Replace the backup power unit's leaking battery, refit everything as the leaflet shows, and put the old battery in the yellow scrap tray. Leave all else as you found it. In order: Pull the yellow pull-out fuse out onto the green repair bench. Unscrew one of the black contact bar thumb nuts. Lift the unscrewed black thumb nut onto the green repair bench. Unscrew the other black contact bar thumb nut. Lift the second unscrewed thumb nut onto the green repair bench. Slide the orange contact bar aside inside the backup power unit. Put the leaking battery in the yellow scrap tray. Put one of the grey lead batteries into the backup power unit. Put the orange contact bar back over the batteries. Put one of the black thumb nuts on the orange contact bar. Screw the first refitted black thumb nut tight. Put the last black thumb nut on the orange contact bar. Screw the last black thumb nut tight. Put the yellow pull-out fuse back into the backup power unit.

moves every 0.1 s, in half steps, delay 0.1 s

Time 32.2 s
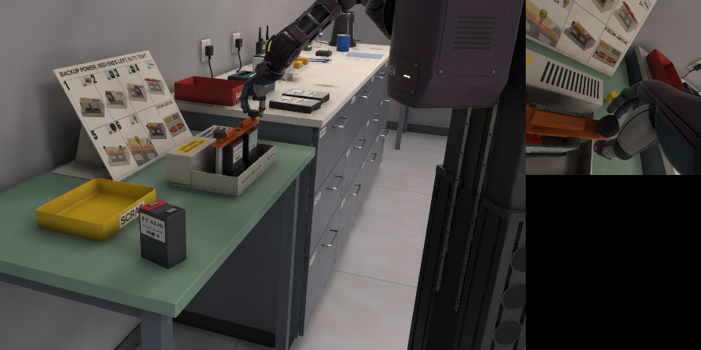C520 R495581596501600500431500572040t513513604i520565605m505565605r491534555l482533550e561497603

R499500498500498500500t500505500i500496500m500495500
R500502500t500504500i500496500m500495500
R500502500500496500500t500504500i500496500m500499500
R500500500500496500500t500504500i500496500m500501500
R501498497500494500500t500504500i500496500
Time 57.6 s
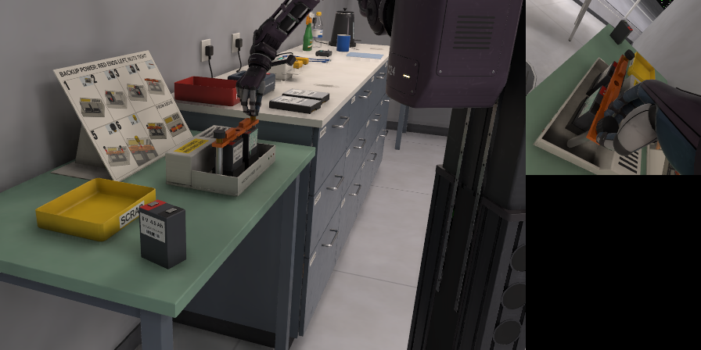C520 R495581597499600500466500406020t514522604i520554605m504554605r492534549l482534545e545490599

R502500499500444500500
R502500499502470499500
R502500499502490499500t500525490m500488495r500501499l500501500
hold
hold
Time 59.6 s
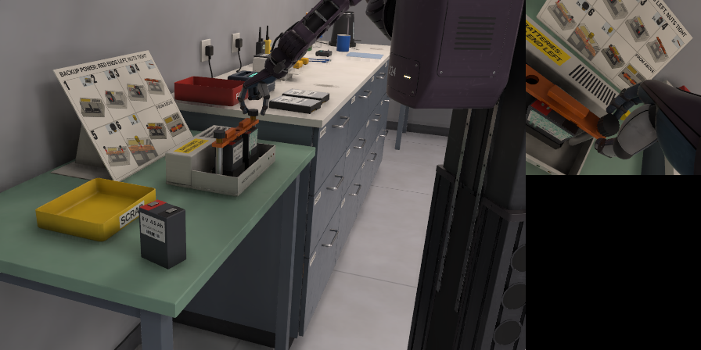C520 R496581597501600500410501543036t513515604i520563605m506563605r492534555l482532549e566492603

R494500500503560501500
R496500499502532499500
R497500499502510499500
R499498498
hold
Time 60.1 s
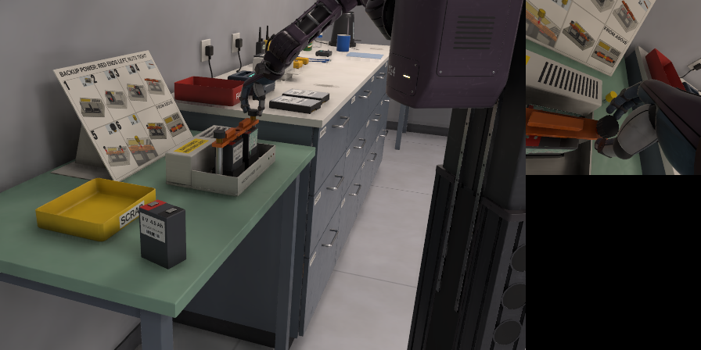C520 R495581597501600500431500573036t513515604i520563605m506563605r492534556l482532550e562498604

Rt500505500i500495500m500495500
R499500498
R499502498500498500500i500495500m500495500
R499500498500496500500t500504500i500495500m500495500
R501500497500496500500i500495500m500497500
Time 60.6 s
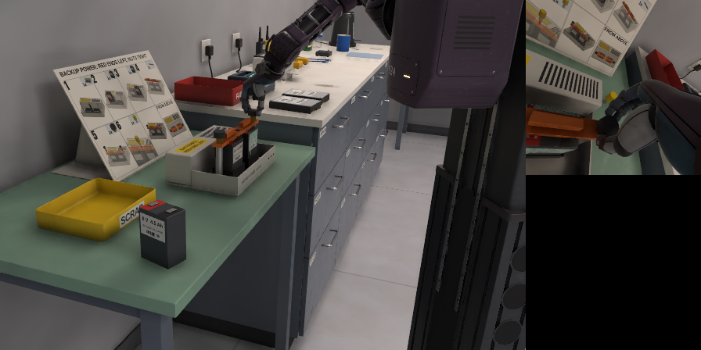C520 R495581597501600500430500572026t513520604i520558605m506558605r492534556l482532550e562498604

R501500497500494500500t500504500i500494500m499500500
R501500497500486500500t500505499i499497499m500496499
R501500497500466500500t501515496i498492498m500491497r500500498l500501499
R501500497500442500500t501522493i498489496m500488495l501500498
R501498497500420500500t500517495i499491497m499491496r500500497
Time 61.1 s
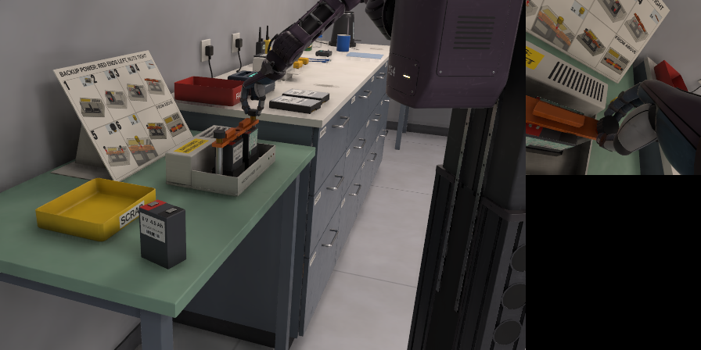C520 R495581597501600500418500557022t514522604i520556606m506557605r492534555l482533549e563496603

R501498497500404500500t500519494i499490497m499489496l501500498
R500498500500396500500t501521492i498489496m499488495r500500498l500500498
R500498500501396502500t501524491i498488496m500487495r500500498l500500498
R497498499501396502500r500500498l500500498
R499498498500396500500t500523491r500500498e432498488
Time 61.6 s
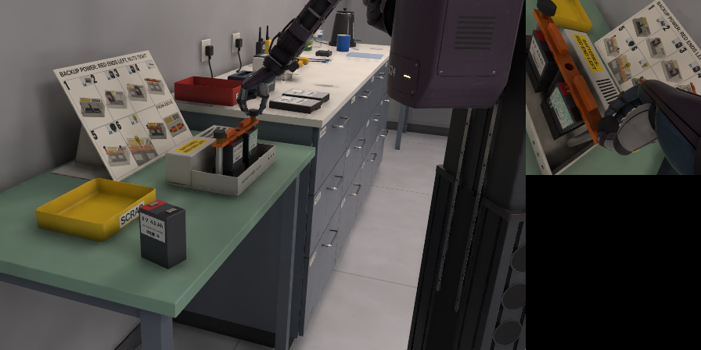C520 R495581597499600501404500473020t514523604i520555605m505556605r492534551l483533546e559485600

R499498498499394498500m500488495r500500498l500501498
R499498498499394498500
R499498498500398500500
R499496498500408500500t499524491r500501498l500501499
R499498498500424500500
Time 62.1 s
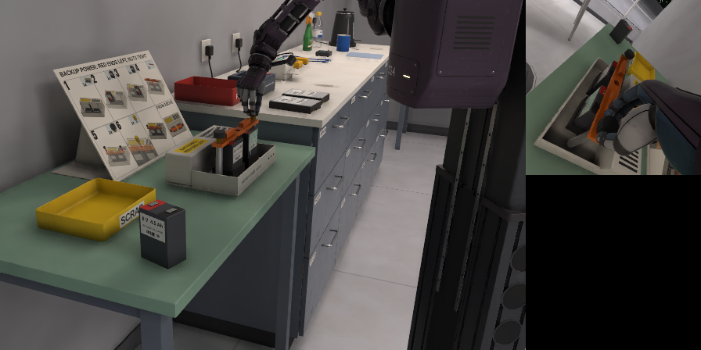C520 R495581597499600500465500406020t514523604i520555605m505556605r492534549l482534544e545490599

R499498498500442500500
R499498498500468500500
R499498498
Rt499520493i499490497m500490496r500501499l500501500
Rt498516495i499493498m500492497
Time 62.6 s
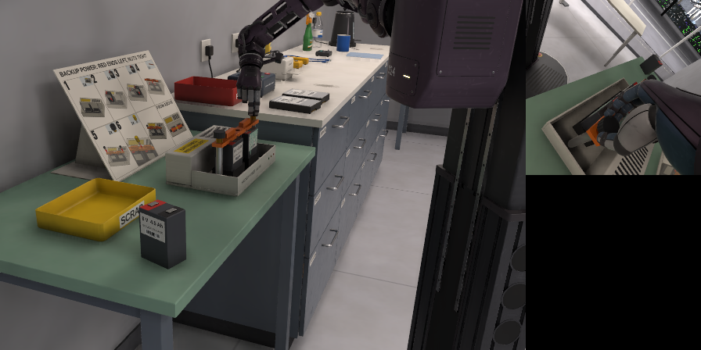C520 R495581597500600500500500400020t514523604i520555605m505556605r492535548l482535543e542498600

Rt498512497i499494499m500494498
R499498498500502500500t499504499i499498499m500498499r500499500l500499500
R499498496500510500500t500499500i500501500m500501500
R499500496500532500500t500497500i500503500m500503500
R499500496500558500500t500496500i500505500m500504500
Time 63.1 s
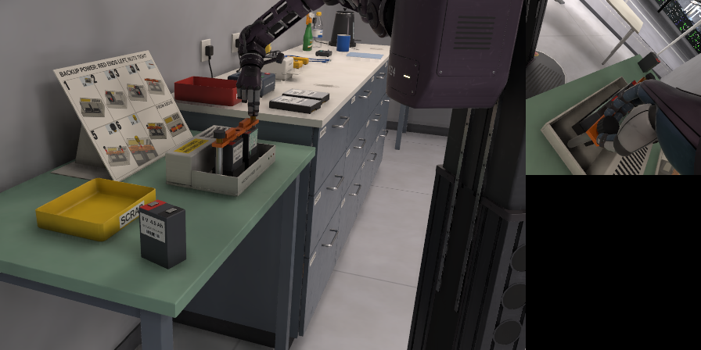C520 R495581597500600500494500400024t513521604i520556605m505557605r492534547l482534543e542498600

R501498496502582499500t500494500i500507500m500506500r500500503l500500502
R503496497502596499500t500495500i500505500m500504500l500499502
R503496497500604500500t500498500r500500506l501499505
R499498498501606502500l500500503
R498500501501606502500r500500502l500500502
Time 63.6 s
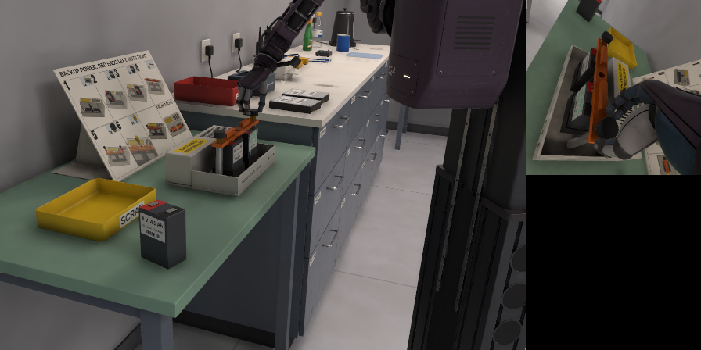C520 R495581596500600500423500436036t513515604i520563605m505563605r492534552l482533547e548486599

R502500499500606500500r500500503l500499503
R503500497499606498500e575536520
R501500496499604498500e555552519
R495498498503600501500e524550513
R496498499503594501500
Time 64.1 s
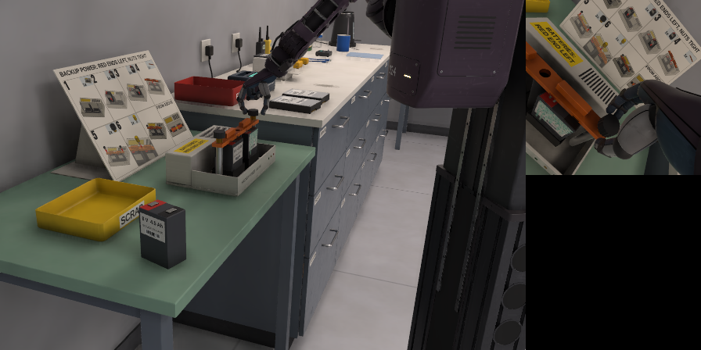C520 R496581597501600499404501528035t513515604i520563605m505563605r492534555l482532550e565490602

R496498499503578501500
R495498498502558499500
R496498499502532499500
hold
R499500498
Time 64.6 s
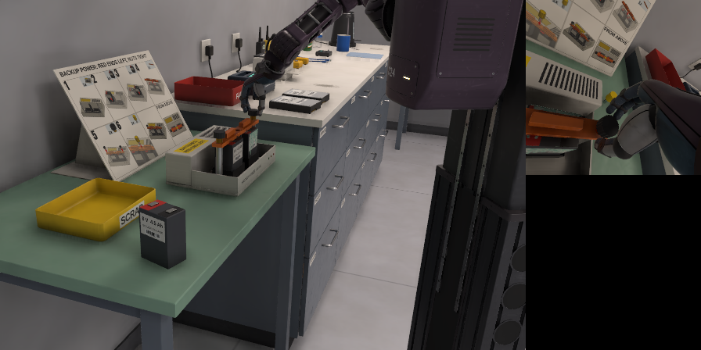C520 R495581597500600500431501573035t513515604i520563605m505563605r492534556l482532550e562498603

hold
Rt499505500i500495500m500495500
R499500498500498500500
Ri500495500m500495500
R499500498500496500500t500504500i500495500m500495500
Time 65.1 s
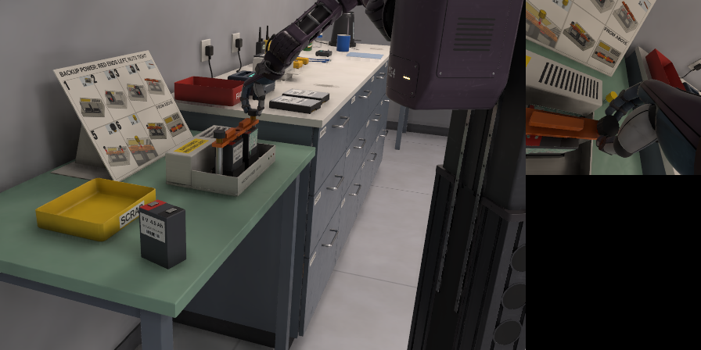C520 R495581597500600500431500572027t512519604i520559605m505559605r492534556l482532550e562498603

Ri500495500m500495500
R501500497500494500500t500501500i500495500m500500499
R501500497500486500500t501508498i499496499m500495498r500500499l500501499
R501500497500466500500t502518494i498492497m500491496r500500497l501500498
R501500497500442500500t502522493i498489496m499488496
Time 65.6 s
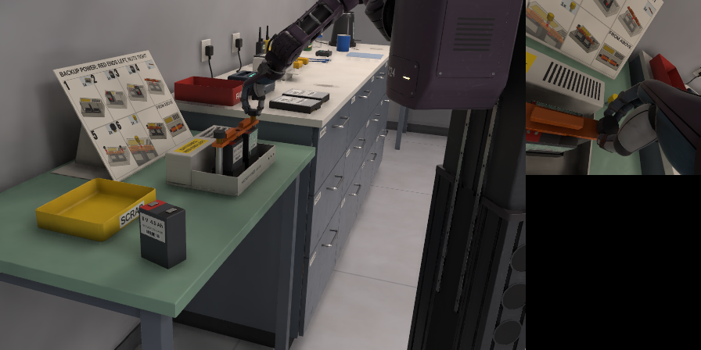C520 R495581597500600500425500566023t513521604i520556606m505557605r492534555l482533550e563497603

R501500497500420500500l501500498
R501498497500406500500t501522492i499487496m500488495r500500498l500500498
R501498497500398500500t501524491i498486496m500487495r500500498
R499500496501396502500r500500498l500500498
R499498496501394502500r500500498
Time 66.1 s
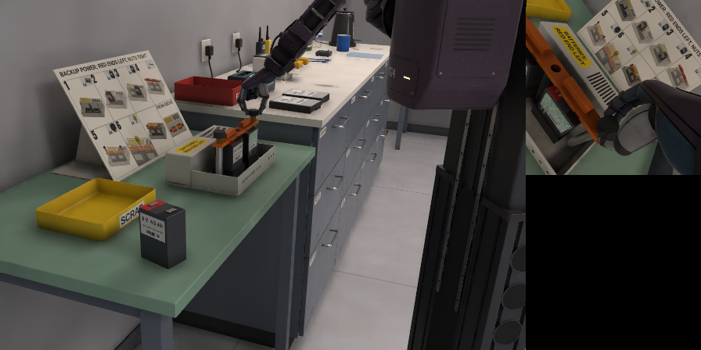C520 R495581597500600500400500492020t513523604i520555605m505556605r492534551l482533547e563487601

R499500498500394500500r500500498l500501498e433500490
R501500497499394498500
R501498497499396498500t501525490m500489495r499501498l500501498
R501498497500400500500
R501498497500408500500
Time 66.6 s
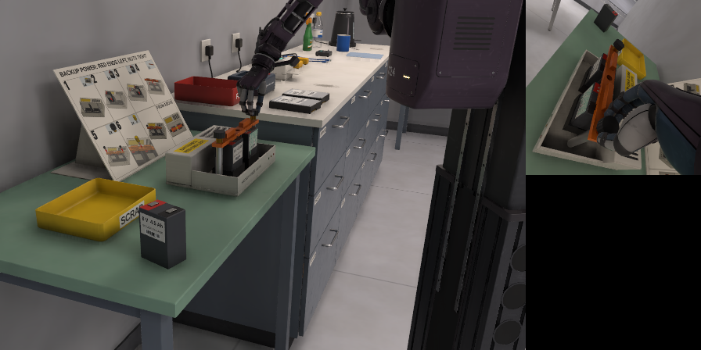C520 R495581597500600500442500418020t513522604i520555605m504555605r492534549l482534544e547488599

R501498497500424500500
R501498497500444500500t500525491r500501499l500501499
R501498497500468500500
hold
hold
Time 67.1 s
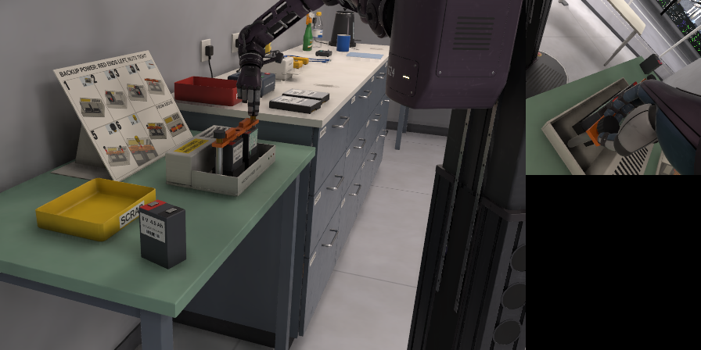C520 R495581597500600500500500400020t512523604i520555605m504555605r491535547l482535543e542498600

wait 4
R503498497
hold
hold
R501496497500502500500t500519494i499491497m500491497
R501496497500510500500t500507498i500497499m500497499
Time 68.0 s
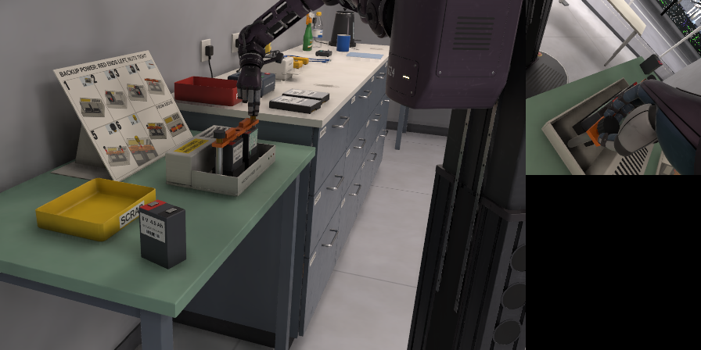C520 R495581597499600500499500400020t512523604i520554605m504555605r491536547l482535543e542498600

R502496495500538500500t500499500i500501500m500501500
R502496495500568500500t500497500i500503500m500503500
R501496496500596500500t501496500i499505500m500505500
R501498497500612500500t502495500i500508500m500507500r500500503l500499503
R502500499500620500500t502495500i500506500m501505500r500499503
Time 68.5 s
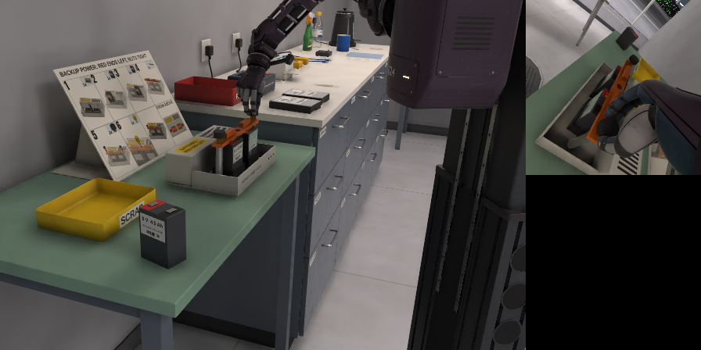C520 R495581596500600500456500410027t511519604i520557605m504559605r491536547l482535542e546490599

R500500500500622500500t501498500m501502500r500500504l500498505
R500500500500616500500r500500503l500499502
R501500497501608497500r500500503e576530518
R501500496501608497500l501500501e562550521
R497498497502610499500r500500502e531554517
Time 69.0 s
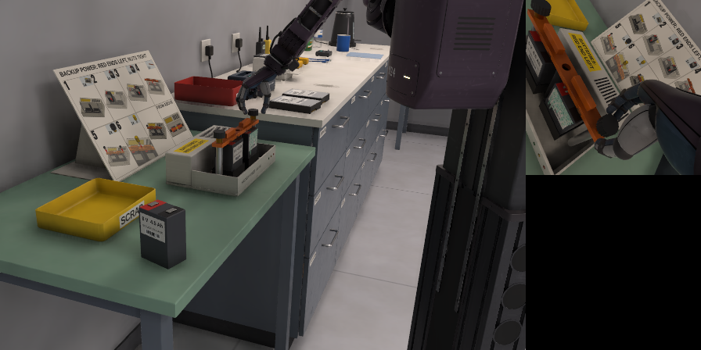C520 R496581597501600500400501496036t513515604i520563605m505563605r492535552l482533547e562486601

R492498496503598503500
R494500496503578501500l500500501
R495498498503548501500r500499501l500500502
hold
hold
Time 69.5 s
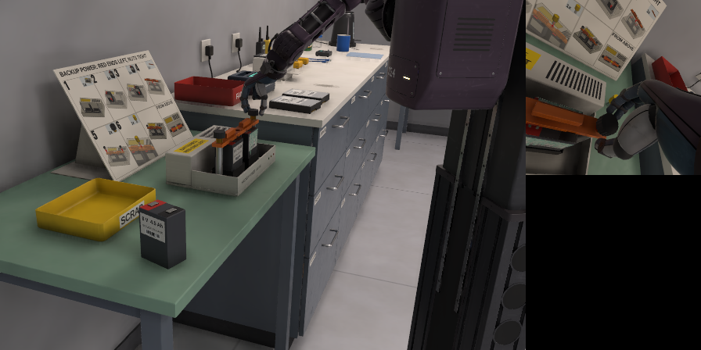C520 R496581597501600500426501567036t513515604i520563605m505563605r492535554l482533549e563497603

Rr500500501
R499498498500500500500
hold
Rt500505500i500495500m500495500
R499500498500498500500
R499500498500496500500i500495500m500495500
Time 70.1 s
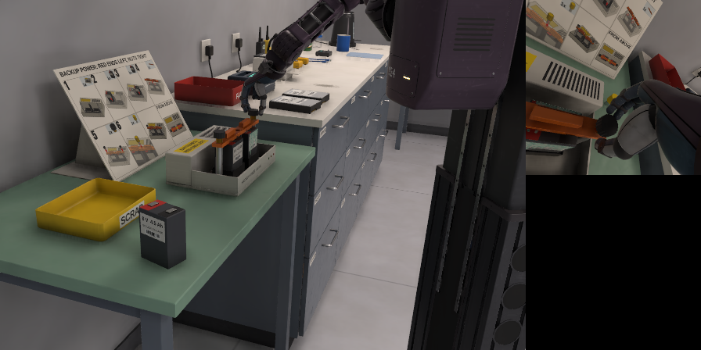C520 R496581597500600500427500568034t513516604i520563605m505562605r492534556l482533550e563497603

Rt500504500i500495500m500495500
R499498498500496500500i500495500m500495500
R499498496500492500500t500503501i500499500m500499500
R501498496500482500500t500502500i500498499m500498499
R501500496500456500500t501512497i499493498m500493497r500500498l500500499
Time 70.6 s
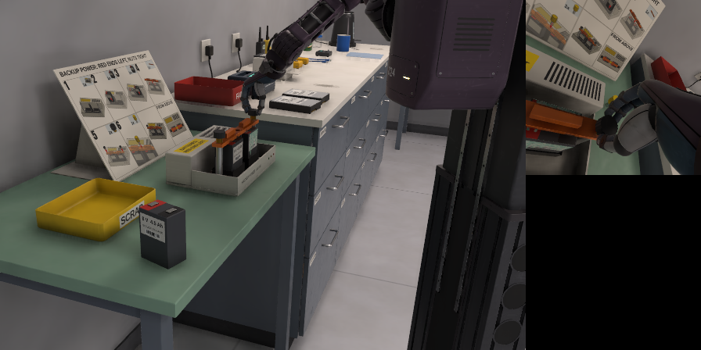C520 R495581597500600500424500565024t513521605i520557606m505557606r492534556l482533550e564496603

R501500496500426500500t502521492i498487496m500488495l500500498
R502498495500402500500t502525490i498485495m499486494r500500497l501500498
R502498495500390500500l501500498
R501498496501394502500t502522491r500500498l501500498
R501496496501402502500r500500498l500500498
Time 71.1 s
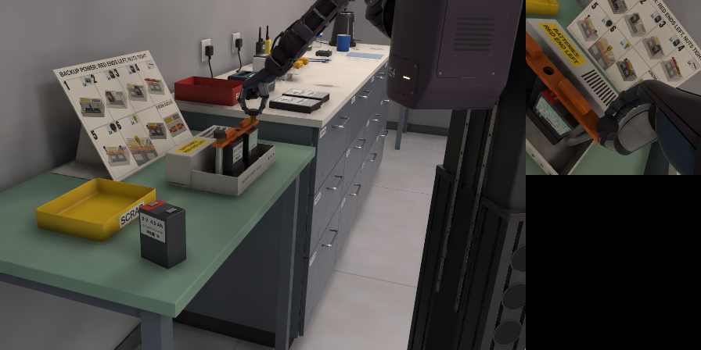C520 R495581597501600501400501501020t513524604i520557605m504556605r492534553l483533548e563487601

R501496496498400501500i498486496r500500498l500500498
R502498495497392499500
R503498497499386498500t502524491i498487496m501488495r500500498l500500498
R503496497499386498500
R503494497499400498500
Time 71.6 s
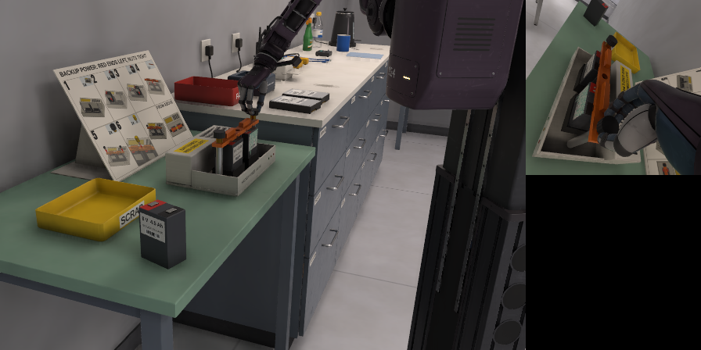C520 R495580597499600501443500418020t513523604i520555605m504555605r492534550l482533545e545486598

R503494497500422500500r500501498l500501499
R503496497500450500500
hold
R501498497
hold
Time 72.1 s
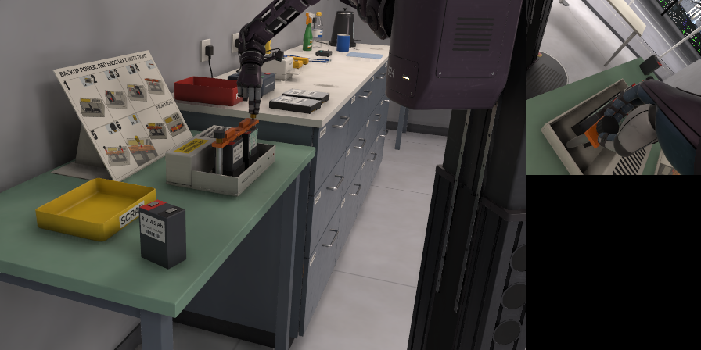C520 R495580596499600500500500400020t512523604i520555605m505555605r492535548l482534543e540495598

hold
R501490497500504500500
R501476497500512500500
R501470502500520500500
R499472509500524500500
R498486524500528500500
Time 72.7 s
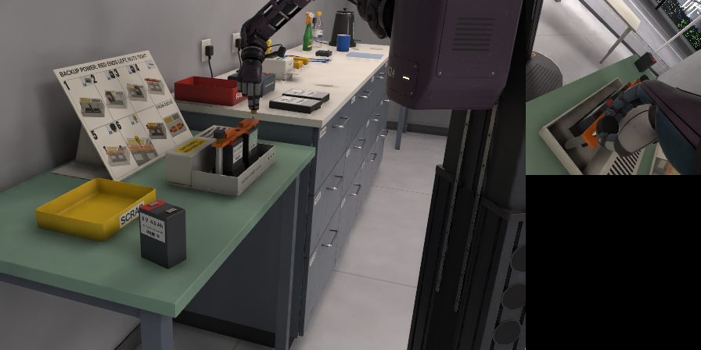C520 R495576597499600500492500400020t512523604i520555605m505555605r492535548l482534543e541491598

R498506537500534500500
R497526547500548500500
R498540554500560500500
R497554558502570499500
R496566561502574499500
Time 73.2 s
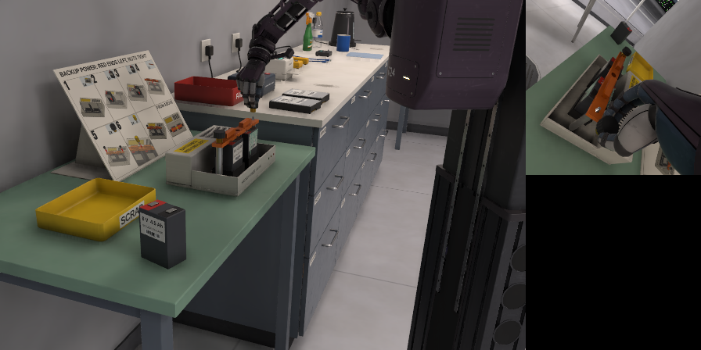C520 R494579608500600500455499411020t512523604i520555605m505555605r492535548l482534543e544493599

R498576556502564499500
R501580544501546502500
R500578532503526501500
R500570519502512499500
R498558507
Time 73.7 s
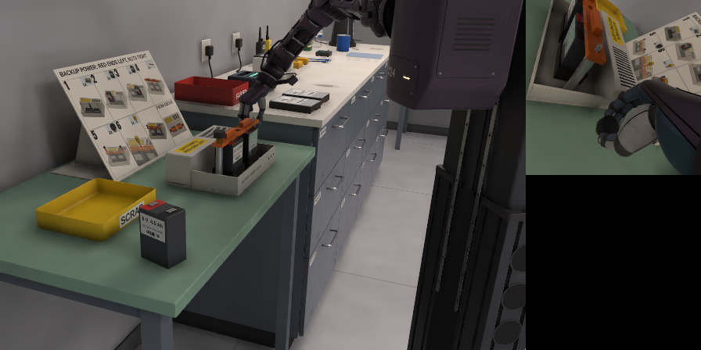C520 R494599621500600500419500442020t512523604i520555605m505555605r492535548l482534543e546510602

R498546501
R499536498
R501526496
R499516496
hold
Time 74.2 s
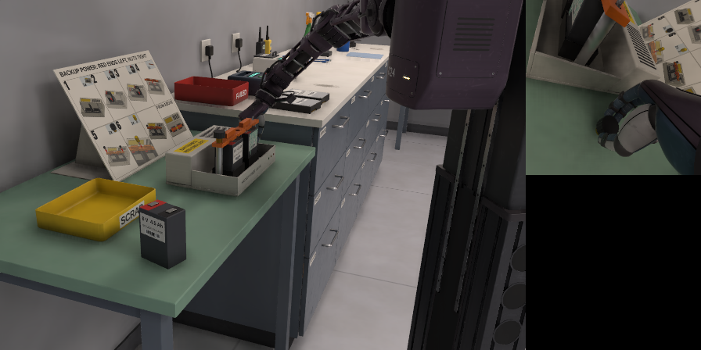C520 R494610623500600500418500443020t512523604i520555605m505555605r492535548l482534543e548525601

hold
hold
Rt502517494i499491497m500492497r500501499l500501500
R504498499t500505499i500497499m500498499r500500499l500501500
Rt500499500i500501500m500501500r500499500l500499500
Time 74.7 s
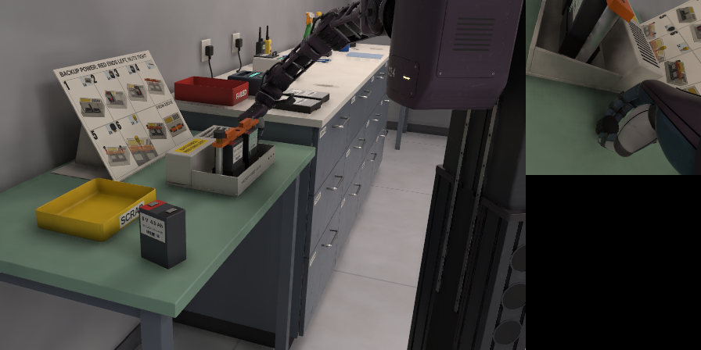C520 R494612623500600500418500443021t512522604i520555605m505555605r492535547l482534543e547526601

R502494499t500497500i500504500m500503500r500499500l500499500
R499478498t500495500i499506500m500505500r500500501
R499458496501504502500t500492500i499509500m500509500r500500503l500500501
R499434492501512502500i500506500m500507500r500499503l501499504
R497418486500524500500t500497500r500499505
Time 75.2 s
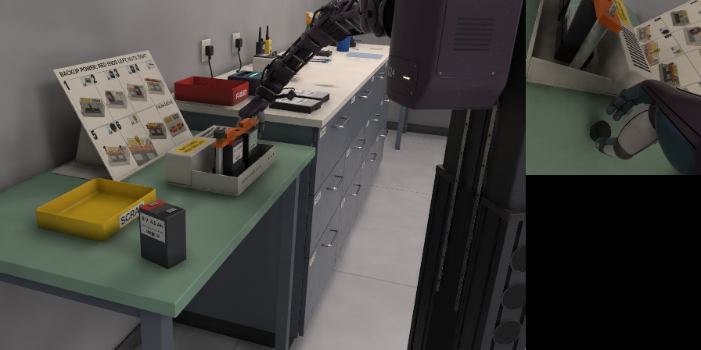C520 R494606623499600501416500445036t512515604i519563605m505563605r492534549l482534544e548521602

R491408469500538500500
R489406451500550500500r500500503
R486412431498558501500r500500503l500500501
R486426416498560501500r500500502l500500501
R486446412497556499500l500500501
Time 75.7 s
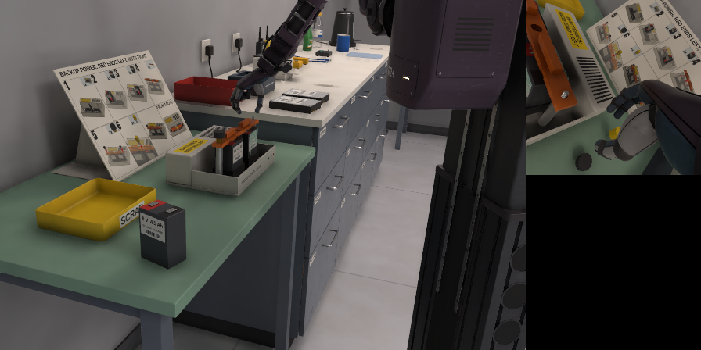C520 R490583611499600501401499483039t512514604i520565605m505565605r492533555l482533548e547488599

R489462413497550497500l500500502e570514518
R487474407499548498500e547542520
R480482399502548499500
R476488390500546500500
R476492390500536500500
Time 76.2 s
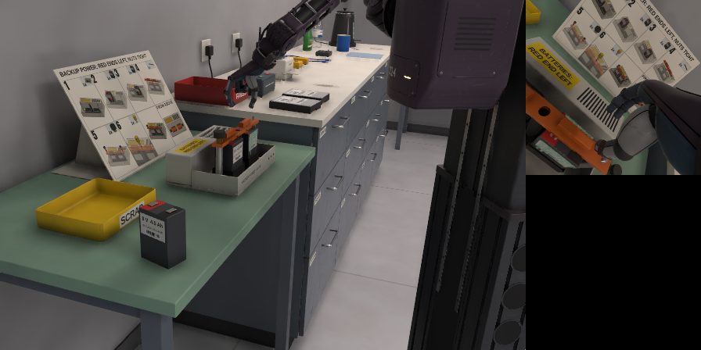C520 R487575587501600500404501530039t512514604i520565605m505565605r492533555l482533550e561491602

R477494392502524499500
R478492389
R482490405
R490494442500500500500
R495498472
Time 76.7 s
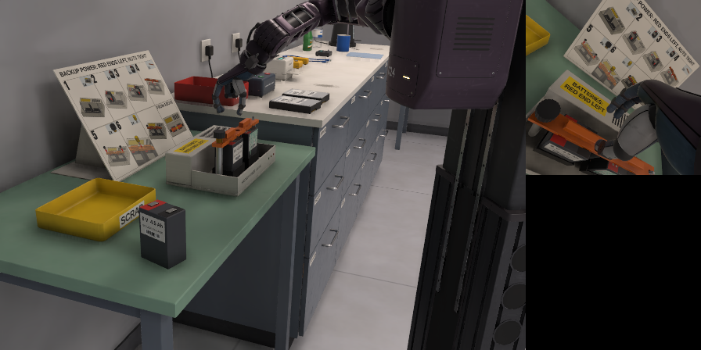C520 R481573560501600500410501543039t512514604i520565605m505565605r492533555l482533550e545511602

R497500484
R497500486
R497500484
R497500480e483504495
R497500480e482496496
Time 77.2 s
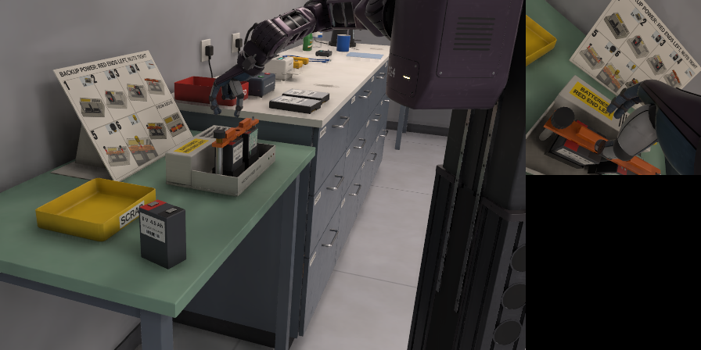C520 R480573556501600500410501543039t512514604i520565605m505565605r492533555l482533550e541516600

R496498482e482488496
R497500484e482488496
R496500482
R497498484
R497502473e471488489
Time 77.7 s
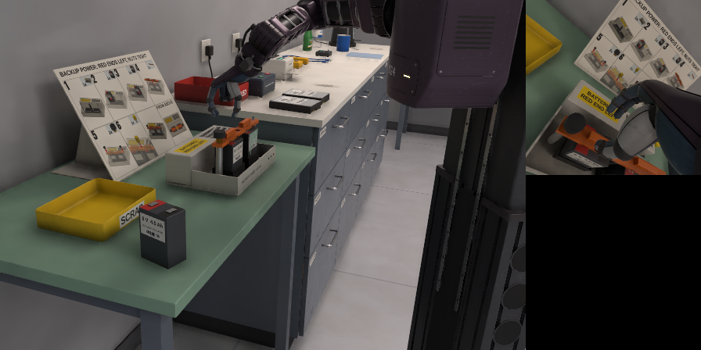C520 R479573552500600500410500543039t512514604i520565605m505565605r492533555l482533550e536514598

R494508458
R490516459
R493530473
R498534488
R502532495
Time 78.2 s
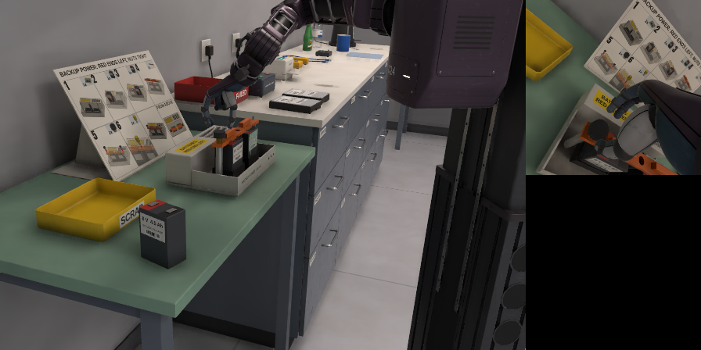C520 R477577544501600500410500543039t512514604i520565605m505565605r492533555l482533550e526512593

R503520497
R501508497
hold
hold
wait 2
Rt500504500i500495500m500495500
